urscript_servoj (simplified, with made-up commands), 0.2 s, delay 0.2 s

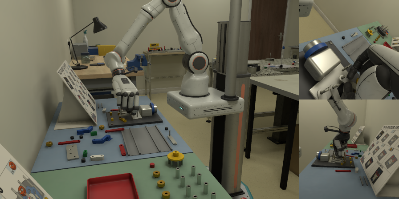R joints 7 17 124 26 69 -161, 452 83 850, 6 4 -100, -22 98 3, 1, tips 25 50 155, 26 81 157, 9 64 89, -15 61 79, -31 59 72. Torso joints 489. Base. Camera 717 1244 1264, -29 -92 -28, -95 31 -2
servoj([0.1275, 0.2990, 2.1711, 0.4507, 1.2126, -2.8135])
rq_move(253)
set_thumb([0.025, 0.050, 0.155])
set_index([0.026, 0.081, 0.157])
set_middle([0.009, 0.064, 0.089])
set_ring([-0.015, 0.061, 0.079])
set_little([-0.031, 0.059, 0.072])
set_torso([0.489])
set_base([0.000, 0.000, 0.0000])

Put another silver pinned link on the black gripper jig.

servoj([0.1280, 0.2968, 2.1716, 0.4496, 1.2139, -2.8137])
rq_move(255)
set_thumb([0.027, 0.063, 0.149])
set_index([0.028, 0.070, 0.152])
set_middle([0.009, 0.065, 0.089])
set_ring([-0.015, 0.062, 0.079])
set_torso([0.483])
set_base([0.000, 0.000, 0.0001])
